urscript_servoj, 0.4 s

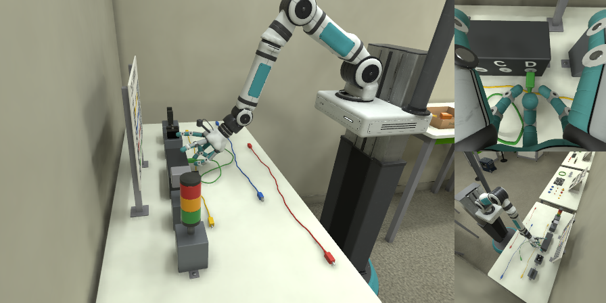R joints 3 50 112 -6 -28 146, 699 -23 52, 72 1 -70, -55 -60 -58, 93, tips 0 -119 127, 112 -36 129, 14 20 146, 12 -17 93, -21 -7 147. Torso joints 795. Base. Camera 838 958 597, -23 -86 -46, -97 24 5
servoj([0.0582, 0.8689, 1.9561, -0.1121, -0.4884, 2.5558])
rq_move(104)
set_thumb([0.000, -0.119, 0.127])
set_index([0.112, -0.036, 0.129])
set_middle([0.014, 0.020, 0.146])
set_ring([0.012, -0.017, 0.093])
set_little([-0.021, -0.007, 0.147])
set_torso([0.795])
set_base([0.000, 0.000, 0.0000])

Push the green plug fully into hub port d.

servoj([0.0562, 0.8549, 1.9769, -0.0927, -0.4742, 2.5566])
set_thumb([0.000, -0.118, 0.127])
set_index([0.112, -0.036, 0.130])
set_ring([0.012, -0.017, 0.094])
set_base([0.000, 0.000, -0.0001])
